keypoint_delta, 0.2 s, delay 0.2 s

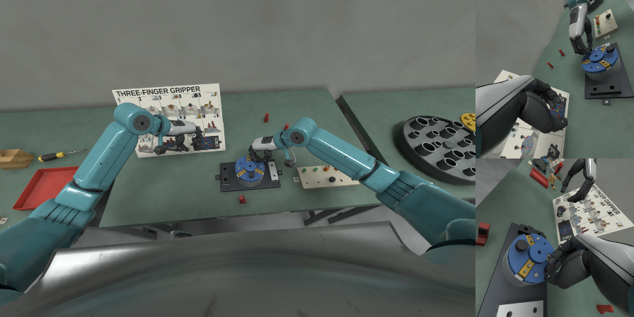R 88 547 340, 1 100 0, -90 1 43, 14, tips 14 32 124, 23 62 125, 6 61 124. L -173 479 357, 0 100 0, -71 0 -70, 30, tips 15 -24 124, 24 -70 125, 6 -69 125. Base. Camera 651, 0 85 53, 100 0 0

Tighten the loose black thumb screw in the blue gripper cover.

R498500500473501495527500505t504510497i499496499m500498499 L500500500t500500500i500500500m500499500 B500500500
